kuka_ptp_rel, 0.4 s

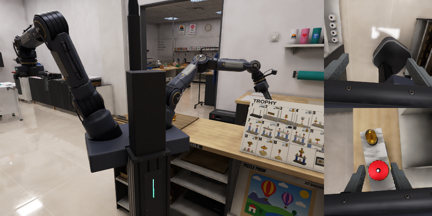R joints 62 44 -82 64 45 59 25, -108 -792 1090, -42 -27 -86, -54 84 0, 48. L joints 10 -11 -17 100 -21 80 4, 277 439 1184, 0 0 -100, 50 -86 0, 110. Torso joints 591. Base. Camera -874 255 1361, 88 -40 -27, -41 -91 0

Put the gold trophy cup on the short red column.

R: PTP_REL {A1 -15.79, A2 -8.16, A3 -4.34, A4 12.64, A5 -4.74, A6 -4.98, A7 -9.69}
L: PTP_REL {A1 -0.01, A2 -0.03, A3 0.03, A4 -0.06, A5 -0.01, A6 0.09, A7 0.01}
